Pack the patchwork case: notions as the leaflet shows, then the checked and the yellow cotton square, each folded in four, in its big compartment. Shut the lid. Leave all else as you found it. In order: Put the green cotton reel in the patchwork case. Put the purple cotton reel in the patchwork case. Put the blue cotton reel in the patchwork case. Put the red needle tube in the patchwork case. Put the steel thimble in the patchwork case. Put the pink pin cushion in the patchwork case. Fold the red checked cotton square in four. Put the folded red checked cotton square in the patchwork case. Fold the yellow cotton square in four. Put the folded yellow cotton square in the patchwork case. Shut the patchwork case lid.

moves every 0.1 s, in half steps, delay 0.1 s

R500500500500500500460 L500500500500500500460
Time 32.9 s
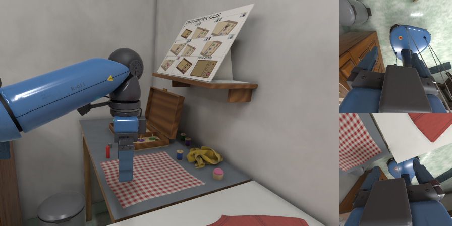C513 R477559362500600500525500403094e422518308 L384575382500600500525500403094e311531354

R498498494504500499460 L510496505501500497460
R498494486510500497460 L526492515502500493460
R496492476513500494500 L545486527503500489460
R495490466511500490500 L563480538504500486460
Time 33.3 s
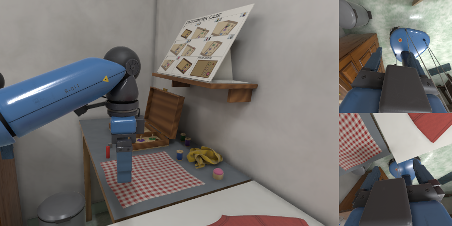C513 R477558359503600506525505403083e419522303 L390573385505600501525500403059e315533354

R493488460508502487461 L576476547506500487468
R494486456506502485500 L581476549508500487500
R492486450503502482500 L584476550509500489500
R491484448500502481500 L584474550510500491500
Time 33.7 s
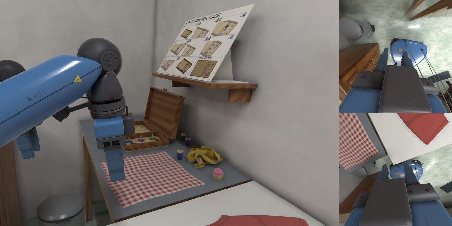C513 R475555349515598511525507403044e412530294 L408568396515599507525503403026e332539360

R490482449498500480500 L584474550508500491500
R491482446498500480500 L584474550508500491500
R491484448498500480500 L582474551506500492500
R491484448498500480500 L581474549501500491500
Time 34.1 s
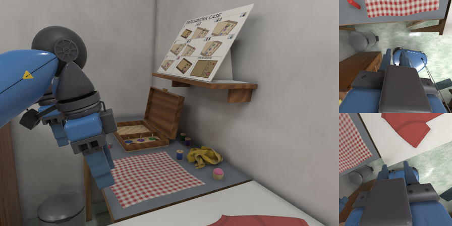C513 R473551338530595510525502403044e403536286 L427562407521597512525506403027e351542369

R490482451500502481500 L584474550499500490500
R491484453503502482500 L584474550496502489500
R493486458503500484500 L579474548496502489500
R494488464502500487500 L571476544497500490500
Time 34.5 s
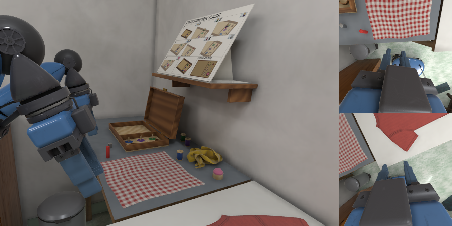C513 R471547327543590512525501403044e395539278 L445556419528596509525502403027e368540379

R496490474501500491500 L555482533
R496494482500500494500 L534488520498500501500
R498496488501500496500 L518492511497500505500
L511496507498500507500
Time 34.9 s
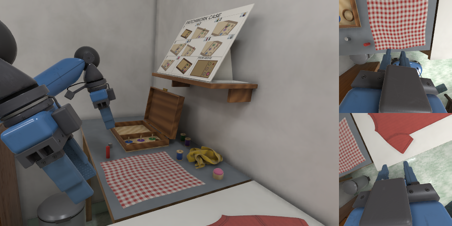C513 R471546323548587513525500403044e391540275 L454554424528596507525500403027e377537384

R499498496 L505498503498500507500
R499500498
hold
hold
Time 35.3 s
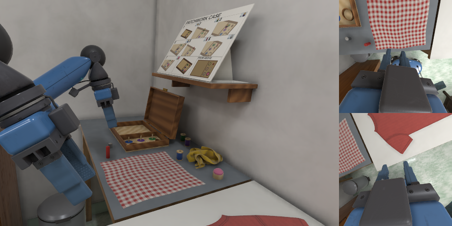C513 R471546322548587513525500403044e391540274 L455553424525597506525500403027e380536386

hold
B501501501
B505505503
L501500502 B511510506
B516515510
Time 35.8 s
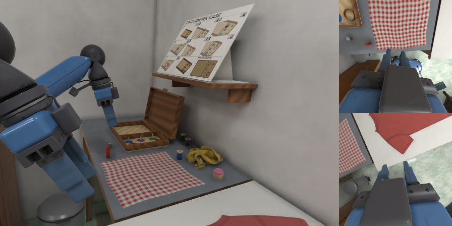C513 R472545325548587513526500403044e393540278 L455553427525597507526500403027e380536389

B520519513
B524523515
B528527517
B531530519
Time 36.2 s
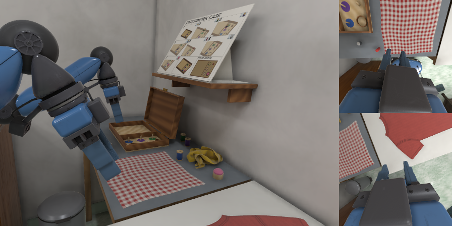C513 R479546344547587515530500405044e402540292 L457553445525597508530500405027e385536403

B532531520
B534533522
B535534523
B536535522
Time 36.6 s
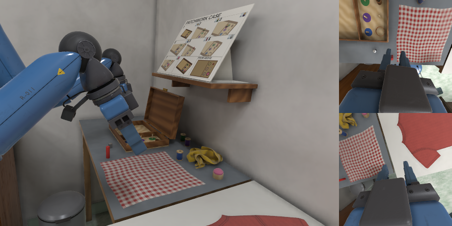C513 R487546371546587518537500407044e414540314 L459553471524597509537500407027e389536423

B535534522
B533532521
B531530520
B529528518
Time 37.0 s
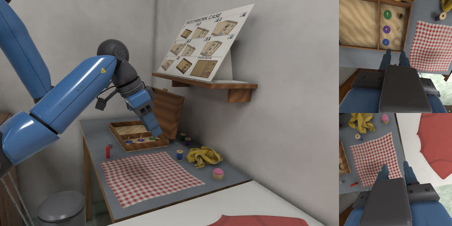C513 R494546399545587521543500410044e424540337 L459554496523597511543500410027e392536444

B525524516
B521520513
B517516511
B513512508
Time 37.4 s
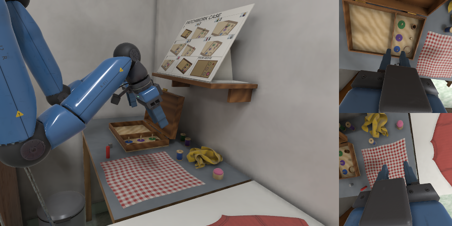C513 R497546417544587523547500412044e430540352 L458554513523597512546500411027e394536457

B507507504
hold
hold
hold
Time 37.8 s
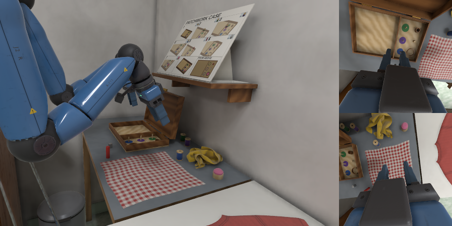C513 R497546420544587523547500412044e431540354 L458553515523597512547500412027e394536460

hold
hold
hold
hold
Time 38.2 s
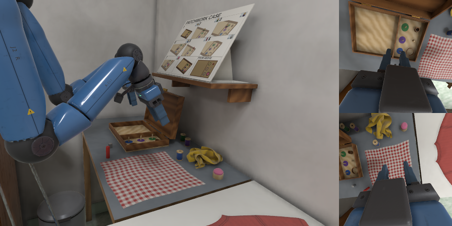C513 R497546420544587524547500412044e431540354 L458553515523597512547500412027e394536460

hold
hold
R499500498 L499500498
R500508500e500510500 L500510500e500510500
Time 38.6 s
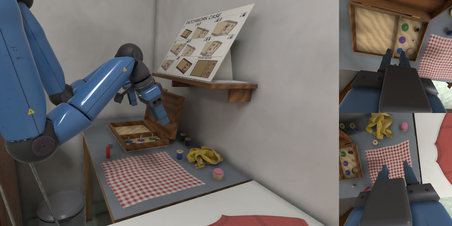C513 R497546419544587524547500412044e431540354 L458553515523597512547500412027e394536460

R501522502e500524500 L501522502e500524500
R500536500e500536500 L500534500e500536500
R500544500e497542499 L500544500e499542498
R500554500e496544495 L500554500e497544497
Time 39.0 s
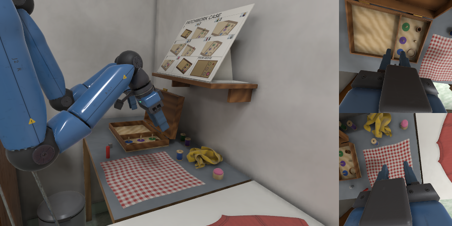C513 R497553420544587524547500412044e431548354 L458561515523597512547500412027e394543460

R500548500e497542497 L500548500e497542499
R500538500e500540500 L499538498e500540500
R500536500e500540500 L500536500e500540500
R499540498e499540498 L498540501e500540500
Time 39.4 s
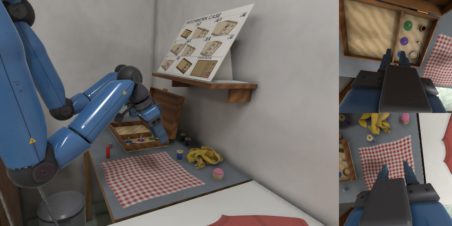C513 R497563420544587524547500412044e431557354 L458571515523597512547500412027e393552459

R499540498e499540498 L498540501e500540500
R500540500e500540500 L500540500e500540500
R500538500e501540502 L500538500e500540500
R498538501e500540500 L499538498e500540500
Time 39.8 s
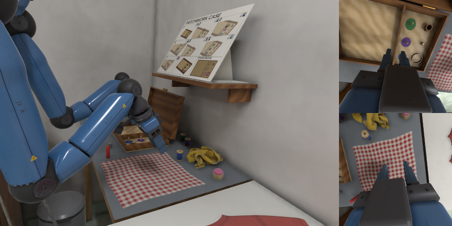C513 R497573420544587524547500412044e430566354 L458580515523597512547500412027e393561459

R498538501e500540500 L500536500e500540500
R500530500e504538505 L500530500e503538503
R500516500e506528506 L500516500e504528505
hold
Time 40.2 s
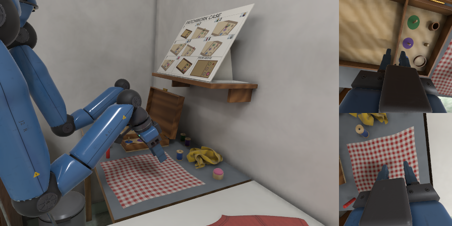C513 R497579420544587524547500412044e431574354 L458587515523597512547500412027e394569460

L500500500
hold
hold
hold
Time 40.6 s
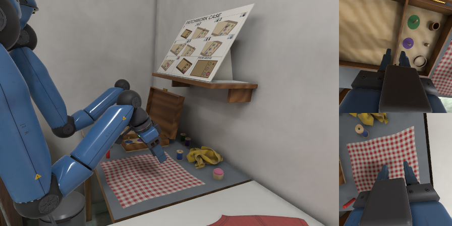C513 R497579420544587524547500412044e431574354 L457587515523597512547500412027e394569460

L501516497
L503530497
L503536495
L503536495
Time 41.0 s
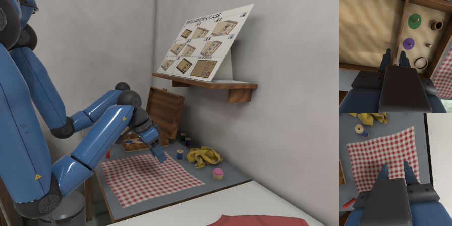C513 R497579420544587524547500412044e431574354 L458592515523597512547500412027e392570458

L503528497
L501520497
L499512498
hold
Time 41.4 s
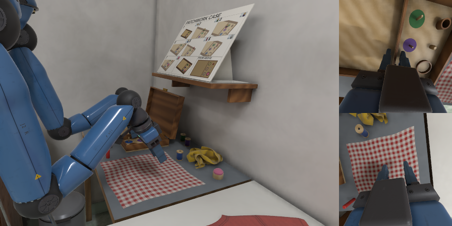C513 R497579420544587524547500412044e431574354 L458597514523597512547500412027e391571456

hold
L500498500500500500474
hold
hold
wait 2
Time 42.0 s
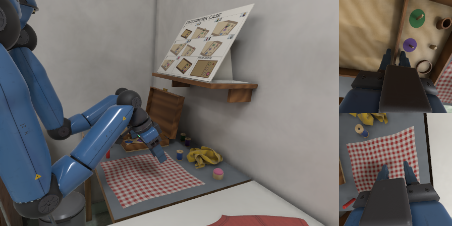C513 R497579420544587524547500412044e431574354 L458597514523597512547500412016e391571456

hold
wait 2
L498500501
L487500511
L473500521
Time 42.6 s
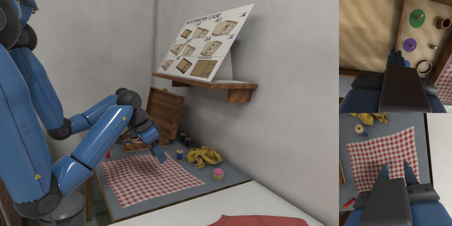C513 R497579420544587524547500412044e431574354 L458597514523597512547500412006e391571457

L463500529
L460500532
L460500532
L466500530
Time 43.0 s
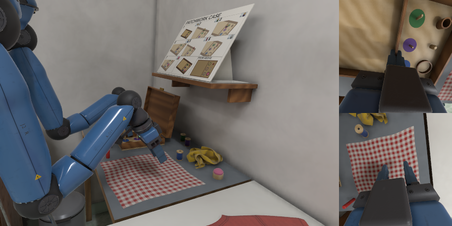C513 R497579420544587524547500412044e431574354 L451597520523597512546500411006e388571458

L474500523
L482500514
L488500508
hold
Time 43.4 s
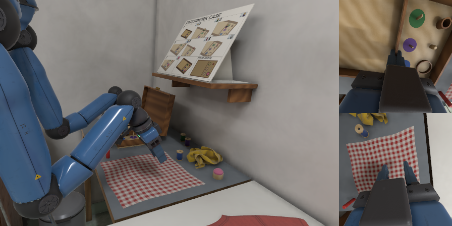C513 R497579420544587524547500412044e431574354 L446597524523597512546500411006e387571459

hold
L500500500500500500500
hold
hold
L498500501
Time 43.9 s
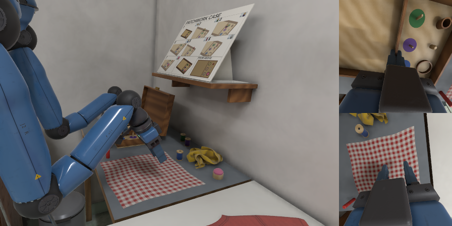C513 R497579420544587524547500412044e431574354 L446597524523597512546500411006e387571459

L498500501500500500520
hold
hold
hold
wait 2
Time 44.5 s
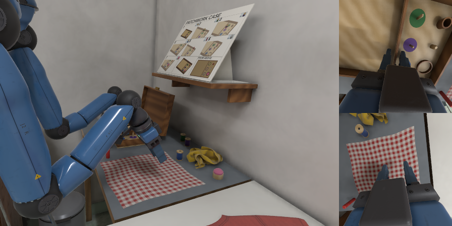C513 R497579420544587524547500412044e431574354 L446597524523597512546500411026e387571459

L500498500
L500480500500496500500
L502458499
L525458487
L555470474
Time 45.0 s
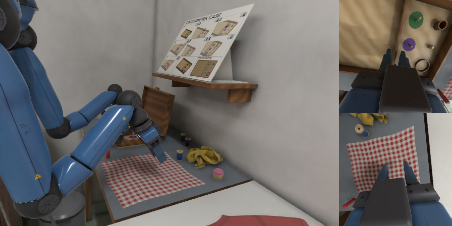C513 R497579420544587524547500412044e431574354 L447591524523597512547500412026e390570461

L575484465500496500500
L585494457502492499500
L588494454507488496500
L586494455508482493500
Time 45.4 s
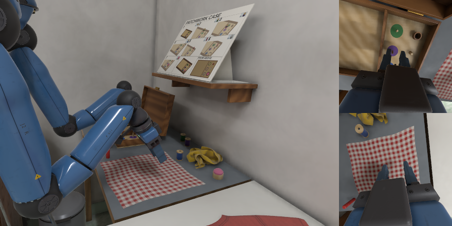C513 R497579420544587524547500412044e431574354 L464588515522596515551501414026e398568460

L584492456510478491500
L584492456511478490500
L586492455511476490500
L586490455511476490500
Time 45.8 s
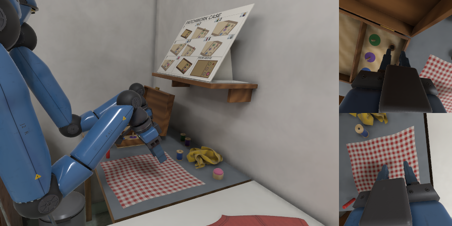C513 R497579420544587524547500412044e431574354 L483587505525593526565504424026e406566455

L585492457513474489500
L586492461515472489500
L587492471515472487500
L590492485515472487500
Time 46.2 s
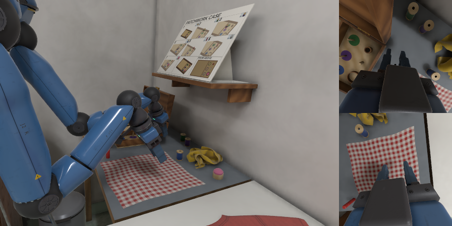C513 R497579420544587524547500412044e431574354 L503585496525588541580506440026e418561450

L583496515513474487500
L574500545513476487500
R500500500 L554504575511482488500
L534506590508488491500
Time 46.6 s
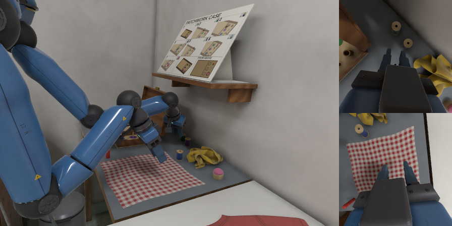C513 R497579420544587524547500412044e431574354 L521585502523580555590503457026e431550452

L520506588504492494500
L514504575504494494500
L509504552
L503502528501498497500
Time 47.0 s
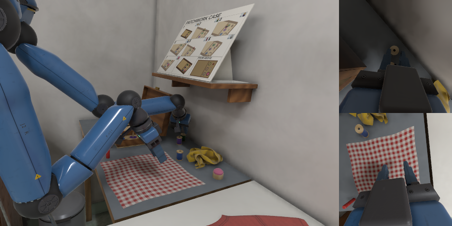C513 R497579420544587524547500412044e431574354 L526586519523577559593501463026e437543459

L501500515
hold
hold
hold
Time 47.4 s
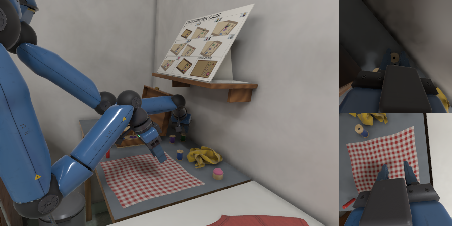C513 R497579420544587524547500412044e431574354 L526586522523577560593500464026e437542460

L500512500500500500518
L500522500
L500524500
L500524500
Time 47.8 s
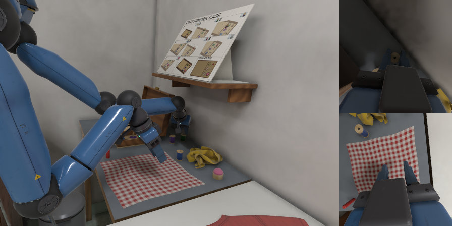C513 R497579420544587524547500412044e431574354 L526589522524576560593500464026e437542460

L500534500
L503530503
L503510501
hold
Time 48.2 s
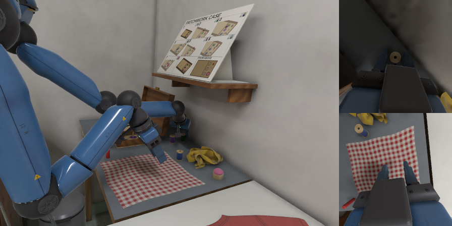C513 R497579420544587523547500412044e431574354 L527594522523577560593500464044e438541460

hold
L499498498
L500502500500500500460
L500502500500500500460
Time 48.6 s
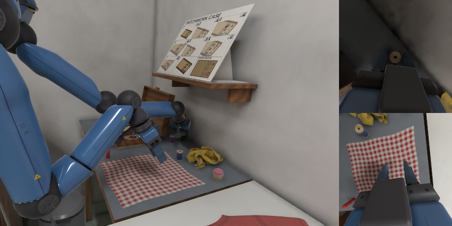C513 R497579420544587524547500412044e431574354 L526594522523577560593500464044e438541460

L500500500500500500460
hold
L500498500500500500470
hold
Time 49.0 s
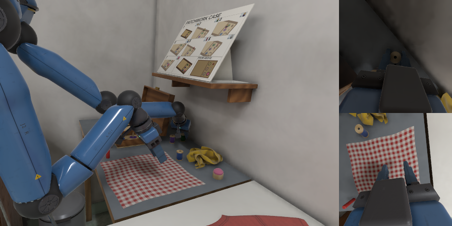C513 R497579420544587524547500412044e431574354 L527594522523577560593500464029e438541460

L500496500
L497476499
L495458491
L483462461500498500500
